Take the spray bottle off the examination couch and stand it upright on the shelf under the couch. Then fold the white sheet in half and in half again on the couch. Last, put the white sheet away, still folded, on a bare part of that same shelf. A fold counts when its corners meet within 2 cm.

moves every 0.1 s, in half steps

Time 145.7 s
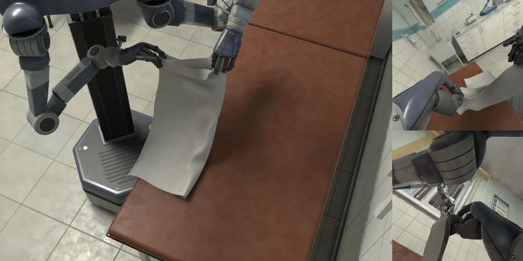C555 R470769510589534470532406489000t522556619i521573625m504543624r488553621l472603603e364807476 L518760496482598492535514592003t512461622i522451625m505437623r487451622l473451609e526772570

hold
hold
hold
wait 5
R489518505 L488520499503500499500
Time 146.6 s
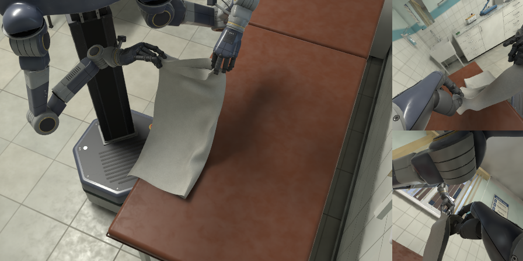C555 R470769509589534470532406489000t522556619i521573625m504543624r488553621l472603603e364807476 L518760495482598492535514592003t512461622i522451625m505437623r487451622l473451609e526772570

R483538508 L479542498
R480546508e509482458 L477550499504500498500
R480546508e517482461 L477548499
R480544508e516484470 L477548499504502498500
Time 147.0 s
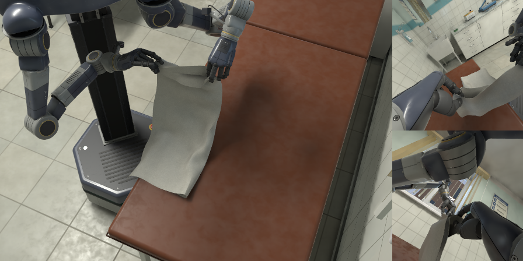C555 R466778511589534470532406489000t521556619i521573625m504543624r488553621l472603603e366803467 L513770495483598495535511593003t512462622i522451625m505437623r487451622l473451609e521780570

R482546505501502503500e516484472 L477550494504502498500t506478490i497519491m500502499
R486550493504504505500e518482473 L479552481504500498500t506476489m500503499
R488554478508506506500t495502499i500497499m500499499e507486476 L483554464504500498500t506475488i497520490
R491554463512508508500t495500499i500498499m500500499 L486556449505502496500
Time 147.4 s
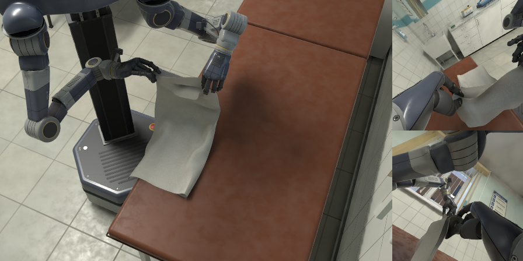C555 R464790509588537469534407485000t521556619i521573625m504543624r488553621l472603603e368800461 L509782491484599498536508593003t512462622i521451625m504437623r487451622l473451609e515787568

R495554453513510509500t495500500 L488554439505500496500e506512470
R496554452513510509500t496501499i500497499m500499499 L488552436505500496500e510506468
R495554451513510509500t495500500i500497500 L489552437504500498500
R495552451513510509500t496501500 L489552437504500498500
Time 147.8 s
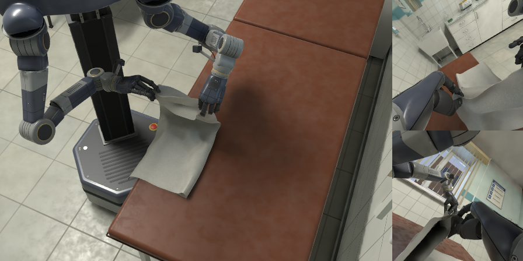C555 R463802498583546467538412473000t521556619i521573624m504543623r488553621l472603603e365797458 L507795477486599503537503593003t512462622i521451625m504437624r487451622l473451609e517789560

R497552450515512510500t496500500 L490550436504500498500
R501550448519512511500 L492548437502500497500
R504546445525510510500 L494544438
R508542442530510508500t496503498i500496499 L495540439
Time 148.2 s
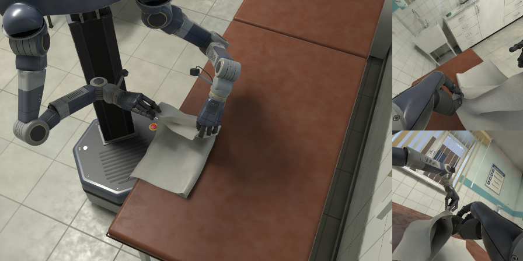C555 R463814486576556468541420457000t521556619i521573625m504543623r488553621l472603603e361796456 L506806462487599505537500593003t512462622i521451625m504437624r487451622l473451609e518791551

R510540442532510510500t497506497i500494499m501498499r500499500 L497538440e510496461
R510538442532510510500t497509495i500493498m501497498 L496536442
R510538442532510510500t498511493i499491498 L498536443
R511540445530510508500t498514492i499489498m500494497 L496538445500500500500
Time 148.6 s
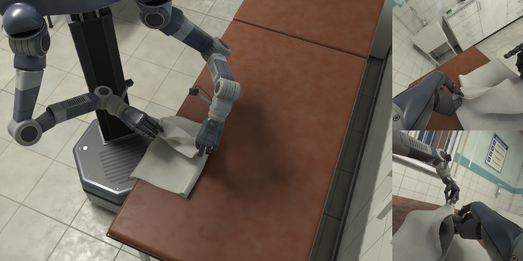C555 R466824473570568478542436436000t522557618i522572624m505544624r488552621l472603603e356794455 L505815449487599505537500593003t512462622i521451625m504437624r487451622l473451609e520790542

R508538452526508508500t498515491r500501500e484500506 L496536452
R505532467518504505500 L498526467
R502526482509502501500i499489497 L500520483
R499522490t494512493i499491498m498494497r500499499 L499516490t506478490i497519491m500502499
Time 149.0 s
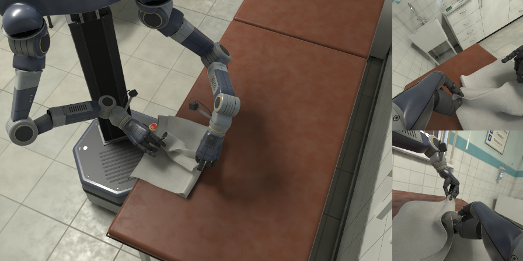C555 R467831465567573486542448426000t525557618i521571625m507544624r488553621l472603603e354794456 L505822441487599506537499593003t512462622i521451625m504437624r487451622l473451609e519790536

R500522493502500501500t493505498i499495499m498497498 L500516493498500499500t505485495i498515494m500501500
R499524494t493498501i500499500m499500500r500500501 L500516493t504492497i498511495m500498500
R499522494r500501501 L499516494
R499512497 L499510497m500499500
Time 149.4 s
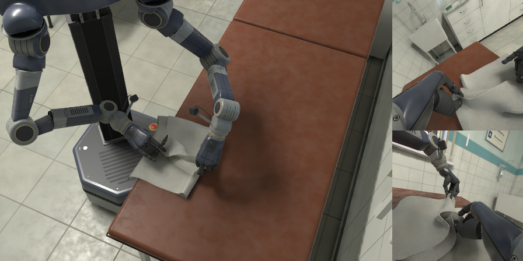C555 R467837464566574487542449425000t521558618i520573625m504542623r488553621l472603603e354795457 L505826439487599505537500593005t512462622i521451625m504435624r487451622l473451609e518791535

Rr500501500
R499500502
hold
Rr500499500
hold
R498500499
Rr500501500
hold
